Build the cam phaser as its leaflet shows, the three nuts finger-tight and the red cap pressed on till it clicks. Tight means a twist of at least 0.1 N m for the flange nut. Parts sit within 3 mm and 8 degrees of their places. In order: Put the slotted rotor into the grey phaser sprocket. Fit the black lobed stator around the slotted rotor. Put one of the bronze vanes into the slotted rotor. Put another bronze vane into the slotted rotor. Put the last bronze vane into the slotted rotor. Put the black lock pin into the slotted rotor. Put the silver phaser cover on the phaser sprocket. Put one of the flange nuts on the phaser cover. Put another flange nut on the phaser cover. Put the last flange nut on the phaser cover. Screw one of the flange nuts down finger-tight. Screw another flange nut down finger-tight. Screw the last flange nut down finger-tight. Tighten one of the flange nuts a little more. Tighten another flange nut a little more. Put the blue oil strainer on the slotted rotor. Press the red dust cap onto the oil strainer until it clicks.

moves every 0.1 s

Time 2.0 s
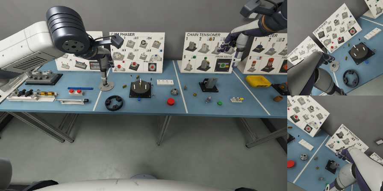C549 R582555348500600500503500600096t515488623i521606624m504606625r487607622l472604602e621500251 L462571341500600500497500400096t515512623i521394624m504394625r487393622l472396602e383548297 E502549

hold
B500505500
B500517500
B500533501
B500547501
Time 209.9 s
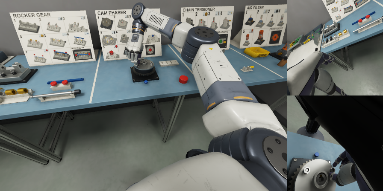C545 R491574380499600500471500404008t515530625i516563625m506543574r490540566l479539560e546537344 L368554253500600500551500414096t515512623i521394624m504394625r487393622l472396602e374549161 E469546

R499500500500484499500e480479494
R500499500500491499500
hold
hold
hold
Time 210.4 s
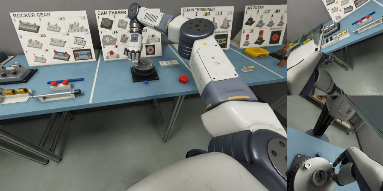C545 R491573380500600500483500402008t515530625i516563625m506543574r490540566l479539560e540532343 L368554253500600500551500414096t515512623i521394624m504394625r487393622l472396602e374549161 E469546

Rt500506499i500496500
hold
R500500500501502500500t500506500i500496500
R500500500500503500500t500499500i500496500
R500500500500507500500i500497500
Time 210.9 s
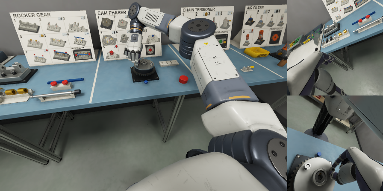C545 R491573380500600500479500402003t515533625i516559626m506543574r490540566l479539560e541532343 L368554253500600500551500414096t515512623i521394624m504394625r487393622l472396602e374549161 E469546

R500500500500512500500t500504499i500496499
R500500500500521500500t501510497i501493497m500500497r500501498l500500498
R501500500500530500500t501513496i502490496r500500497e534496498
R501500501500542500500m500500497l501500497
R500500500500551500500i502490497m500500497r500500497e557494489
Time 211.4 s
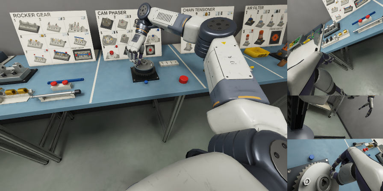C545 R491574381502600500432501427001t514535624i516558625m506544571r490540563l479539557e555531343 L368554253500600500551500414096t515512623i521394624m504394625r487393622l472396602e374549161 E469546

R500499500501555501500m500500497r500500497l501501497
R501499500501556501500m500500497e554489481
R501500500500555501500t503511497m500500497r500500497l500500498
R500500500500554501500i501489496m500500497l500500498
R500500500501550501500e525481481
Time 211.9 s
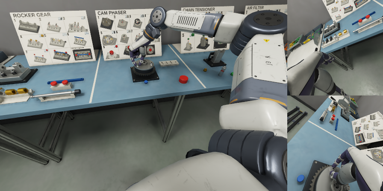C545 R491574381501600499401501516001t514535624i516558625m507544566r490540559l479540554e580525334 L368554253500600500551500414096t515512623i521394624m504394625r487393622l472396602e374549161 E469546

R500499500501546501500m500500497r500501497l500501498
R500499500501542500500e503470484
R500500500501541500500e495471488
R500500500501540500500m500501498r500501499l500501499e492482494
R500500500500542499500e489494502
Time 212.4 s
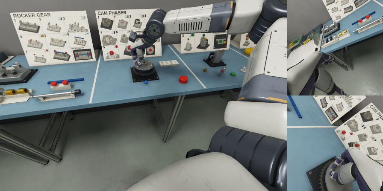C545 R491574381500600499439500579001t514535624i516558625m507544563r490541557l478541552e581513327 L368554253500600500551500414096t515512623i521394624m504394625r487393622l472396602e374549161 E469546

R500500500500545499500e484503510
R500500500500549499500i502490497r499501499e477508516
R500500500501553499500e466503516
R500500500500555499500
R500500500500556498500
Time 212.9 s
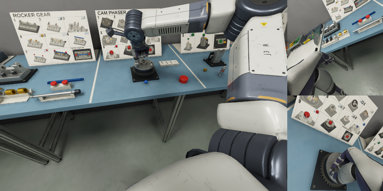C545 R491574381498600499526502597001t515535624i517559625m507545563r490542556l478542551e568514333 L368554253500600500551500414096t515512623i521394624m504394625r487393622l472396602e374549161 E469546

R500500500500556498500e445488506
R500500500500556498500
R500500500500556499500e447497503
R500500500499556499500
R500500500499557499500e455509503
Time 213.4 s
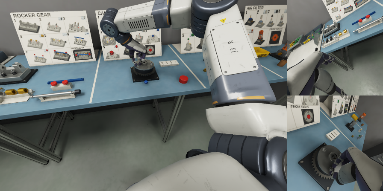C545 R491574381498600500595502530002t515535624i517558625m507545563r490542556l478542551e542512336 L368554253500600500551500414096t515512623i521394624m504394625r487393622l472396602e374549161 E469546

R500501500499556499500t504511496r500501500
R500500500499550499500e466509500
R500500500499529499500
R500499500500510499500
hold
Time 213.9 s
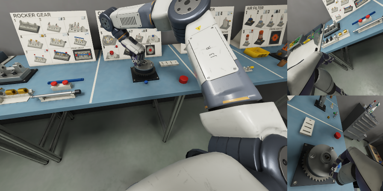C545 R491574380499600500597501474002t516535624i517558625m507545563r490543556l478542551e529515336 L368554253500600500551500414096t515512623i521394624m504394625r487393622l472396602e374549161 E469546

hold
R500500500500494500500t502507498i500494498
R500500500500486500500t500502500i500498500
R501500500500471500500t500498500i500501500e514487495
R501500501500456500500t500497500i500503500
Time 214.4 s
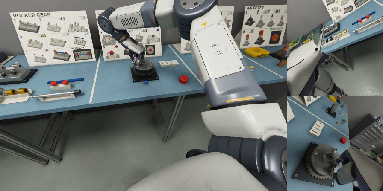C545 R491574380500600500600500504004t516533624i516559626m507545563r490543556l478542551e532513335 L368554253500600500551500414096t515512623i521394624m504394625r487393622l472396602e374549161 E469546

R501500500500448500500
R500499500500447500500e538486494
R500500500500446500500i500501500e545495498
R500500500500447500500e551508502
R500500500500447501500i500501500m500500502r500499502l500499501e556521505
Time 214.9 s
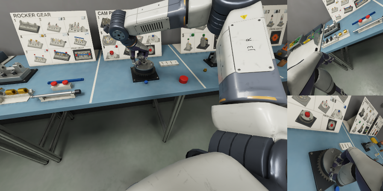C545 R491574381500600500553500585007t516531624i516562626m507545563r490543556l478542551e553509334 L368554253500600500551500414096t515512623i521394624m504394625r487393622l472396602e374549161 E469546

R500500501500447501500t499500500m500499505
R500500501500446500500t499499500i499501500m500497506r500498506l501498505
R500500500500447500500m500499507r500499504l501499504e547520493
R500500500500448501500
R500500500500449501500m500501504r500500502l500500502
